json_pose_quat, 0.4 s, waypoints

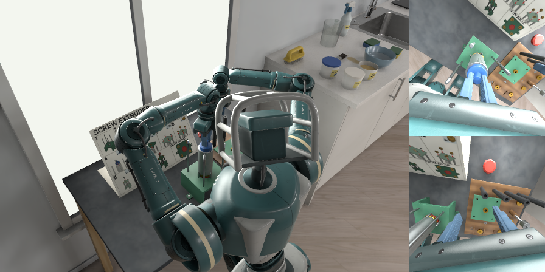R 472 -271 204, 1 0 -100, 38 -93 0, 70. L 349 -98 259, 0 0 -100, 39 -92 0, 17. Base. Camera -301 483 1090, 55 -49 -68, -65 -76 2
{"right": {"position": [0.472, -0.271, 0.204], "rotation": [0.001, 0.981, 0.193, 0.005], "gripper": 0.070}, "left": {"position": [0.349, -0.098, 0.259], "rotation": [0.000, -0.980, -0.197, 0.001], "gripper": 0.017}, "base": [0.000, 0.000, 0.000]}

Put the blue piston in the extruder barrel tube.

{"right": {"position": [0.471, -0.271, 0.204]}, "left": {"position": [0.349, -0.098, 0.257], "rotation": [0.001, -0.980, -0.197, 0.001], "gripper": 0.000}}
